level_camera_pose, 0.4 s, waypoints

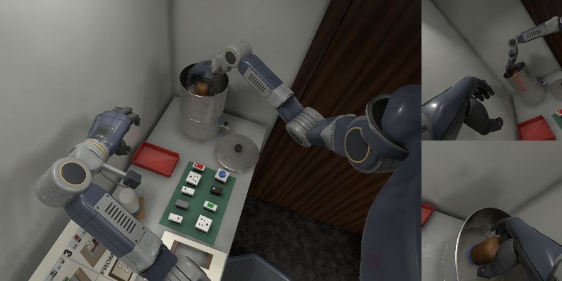R 28 692 733, 0 100 1, -79 0 61, 83, tips 15 -2 124, 21 95 126, 4 96 125, -13 96 121, -28 96 107. L -151 546 394, 11 87 49, -19 50 -84, 52, tips 15 -13 124, 21 -80 125, 4 -80 125, -12 -81 122, -28 -83 109. Base. Camera 1638, 7 81 58, 100 -9 0
R507673433500600501421500561083t500500500i500500500m500500500r500500500l500500500 L462637348511587549481550416052t500500500i500500500m500500500r500500500l500500500 B500500500

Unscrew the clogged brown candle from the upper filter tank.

R496673424500600501416500555083l500501500 L462637348511586549481550416052m500499500 B512492461
